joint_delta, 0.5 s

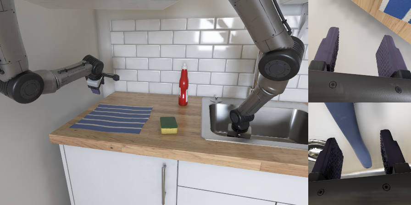R joints -7 43 -30 58 39 -28 41, 257 -539 778, 21 -13 -97, 53 84 0, 54. L joints 15 10 -35 90 -9 -63 110, 550 102 1021, 67 0 -74, -70 34 -63, 54. Torso joints 636. Base. Camera -470 -24 1279, 93 -15 -33, -17 -99 -1

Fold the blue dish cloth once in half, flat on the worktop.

R356636605795479352711500 L500500500500500500500500 B500500500
